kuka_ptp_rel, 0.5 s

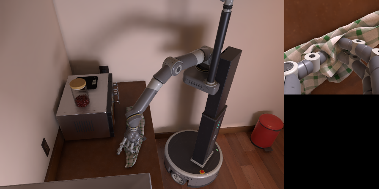R joints -81 74 1 56 -14 54 -22, 168 721 944, 0 7 -100, 2 100 7, 19, tips 0 -21 172, 30 22 175, 0 22 175, -30 115 165. Torso joints 989. Camera -479 1373 2166, 50 -58 -64, -77 -64 -1

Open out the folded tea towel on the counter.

PTP_REL {A1 -0.02, A2 0.52, A3 0.00, A4 -0.59, A5 -0.04, A6 0.10, A7 -0.01}
GRIP(25.0)
SET_thumb({thumb_x 0.0, thumb_y -6.8, thumb_z 3.5})
SET_index({index_x 0.0, index_y 3.7, index_z 2.3})
SET_middle({middle_x 0.0, middle_y 4.3, middle_z 1.9})
SET_ring({ring_x 0.0, ring_y -4.0, ring_z 2.4})
